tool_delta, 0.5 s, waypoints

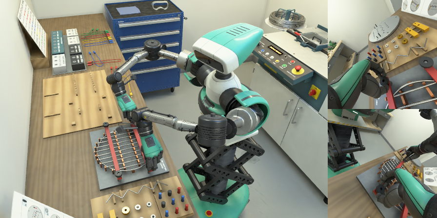R -155 902 1046, -1 100 -1, 65 0 -76, 23, tips 15 29 123, 24 67 125, 6 66 124, -10 40 64, -21 39 58. L -51 900 743, -1 100 0, -45 0 89, 24, tips 14 -27 124, 24 -65 126, 6 -66 125, -10 -40 66, -22 -39 59. Base. Camera 965, 1 63 78, 100 -1 0

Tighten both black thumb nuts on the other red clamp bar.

R500500500501500575484t502509498i499494499m500495499r500500496l500500496 L500500500500499575484t502486496i499505498m500506498r500500495l501499496 B500500500
